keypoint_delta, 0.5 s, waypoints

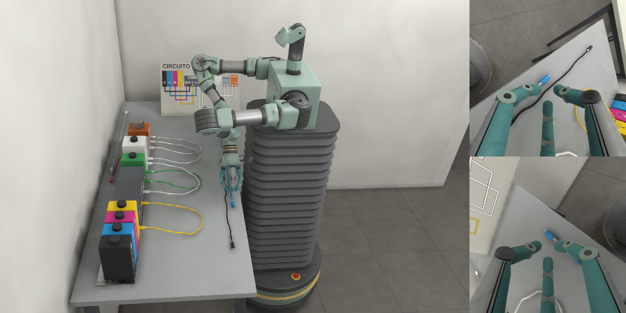R -17 1114 1878, -8 77 64, 10 64 -76, 24, tips 0 -20 147, 17 10 147, -17 10 147. L 38 1114 1403, 8 77 -64, 9 -64 -76, 24, tips 0 20 147, 17 -10 147, -18 -10 146. Base. Camera 1181, 3 56 83, 100 -4 0

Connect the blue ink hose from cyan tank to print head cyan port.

R499540523501502498500496504t499501499i501500500m500500500 L509546490499503503500497496t500500500i500500500m499500500 B500501500
